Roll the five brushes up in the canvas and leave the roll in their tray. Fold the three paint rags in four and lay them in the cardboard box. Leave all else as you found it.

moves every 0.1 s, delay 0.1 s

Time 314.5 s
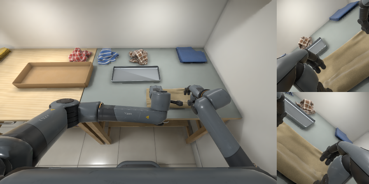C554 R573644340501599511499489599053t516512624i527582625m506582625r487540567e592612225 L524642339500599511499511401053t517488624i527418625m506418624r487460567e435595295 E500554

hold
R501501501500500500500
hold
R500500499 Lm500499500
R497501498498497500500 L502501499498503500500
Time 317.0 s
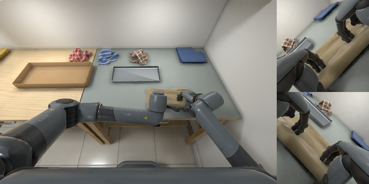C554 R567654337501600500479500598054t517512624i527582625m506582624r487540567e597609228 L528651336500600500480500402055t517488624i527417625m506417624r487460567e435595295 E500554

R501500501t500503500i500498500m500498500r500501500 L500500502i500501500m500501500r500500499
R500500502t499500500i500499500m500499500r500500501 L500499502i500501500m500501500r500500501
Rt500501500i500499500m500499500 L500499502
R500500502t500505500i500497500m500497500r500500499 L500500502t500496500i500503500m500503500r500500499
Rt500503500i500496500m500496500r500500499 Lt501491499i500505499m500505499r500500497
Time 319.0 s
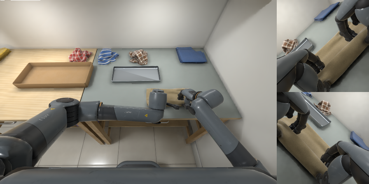C554 R567653340501600500479500598020t517530622i525567625m506566624r487541559e597609230 L528651339501600500480501402023t517471622i526431624m506433624r487458559e435595296 E500554

Rr500500503 Lt500501500r500501502
Rr500499503 Lr500501503
Lm500500501
Ri500499500r500500502 Lt500500501r500500502
Lr500500502
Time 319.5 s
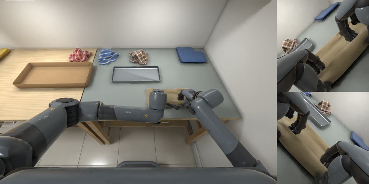C554 R567653340501600500479500598022t517528623i525567625m506566625r487540563e597609231 L528651339501600500480500402025t517473623i526431624m506432624r487459562e435595296 E500554

Rr500500501
Lr500500502
Rr500500501 Li500502500
Lt500498499
Lm500501500
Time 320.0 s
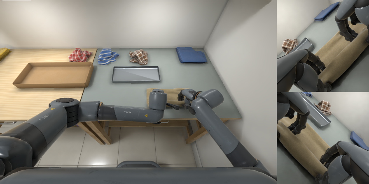C554 R567653340501600500479500598022t517528623i525567625m506566625r487541565e597609231 L528651339500600500480500402027t517475624i526430625m506432625r487459564e435595296 E500554

hold
hold
hold
Lr500501501
hold
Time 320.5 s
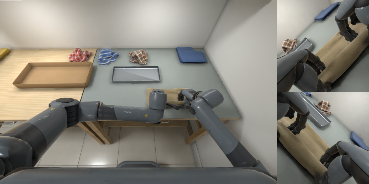C554 R567653340501600500479500598022t517528623i525567625m506566625r487541565e597609230 L528651339500600500480500402026t517474623i526431625m506433625r487459565e435595296 E500554

hold
hold
hold
hold
hold
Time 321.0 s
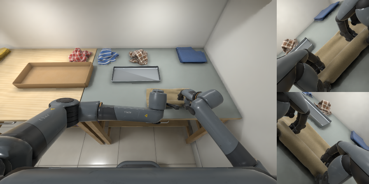C554 R567653339501600500479500598023t517527624i525567625m506566625r487541565e597609230 L528651338500600500480500402024t517473623i525432625m506433625r487460566e435595295 E500554

hold
hold
hold
R500499501495500499500 L500498501495500500500
R500497502491500499500 L500497502490500500500
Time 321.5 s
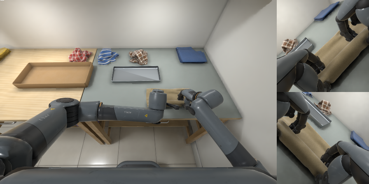C554 R567653339501600500479500598023t517527624i525567625m506566625r487541565e597609230 L528651338500600500480500402024t517473623i525432625m506433625r487460566e435595295 E500554

R500496504489500500500 L500497504488500500500
R500496504488500501500 L500497504488500500500
R500496504487500500500 L500497503488500500500
R500497503487500500500 L500497503488500500500
R499498503487500500500 L500498503487500500500
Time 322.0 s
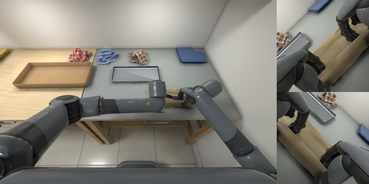C554 R567652340501598480479520596022t517528623i525567625m506566625r487541565e599608242 L528650340500598480480480404024t517473623i525432625m506433625r487460566e437593297 E500554

R499499503487500500500 L500499503487500500500e507492507
R499499503488500500500 L500499503487500500500
R500499503488500500500 L500498503487500500500
R500499503487500500500 L500498503487500500500
R500499503487500500500 L500499503488500500500
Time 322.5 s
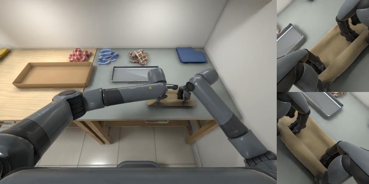C554 R567651340501591458479541589022t517528623i525567625m506566625r487541565e598606254 L528649341500590457480458411024t517473623i525432625m506433625r487460566e441589300 E500554

R500499503487500500500 L500500503488500500500
R500500504487500500500 L500500504487500500500
R500500504487500500500 L500500503486500500500
R500500504487500500500 L500500503487500500500
R500500503487500500500 L499500503487500500500
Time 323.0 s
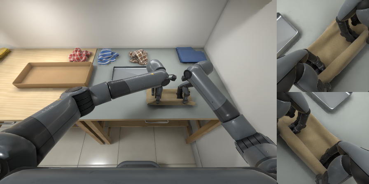C554 R567650341501577437479562576022t517528623i525567625m506566625r487541565e594603268 L528648342500577436480438424024t517473623i525432625m506434624r487460566e449586302 E500554

R499500502486500500500 L499501502487500500500
R499501502486499500500e493488524 L500501502486500500500
R500501502488499500500e496486522 L500502502487500501500
R501501501492500499500i500499500 L500502501492500501500
L500502499497500500500
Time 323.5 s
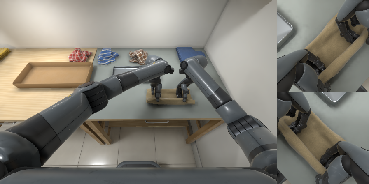C554 R567649342501560420479578558021t517528623i525567625m506564624r487541565e591598280 L528647344500560420480421441023t517473623i525432625m506436624r487460566e463581303 E500554

Rt500501500
Rm500502501
Lt500503500i500498500m500494501r500500501
Rt500496500i500503500m500505501r500499502 Lm500493501
Rt500495500i500504500m500507501 Lm500491501
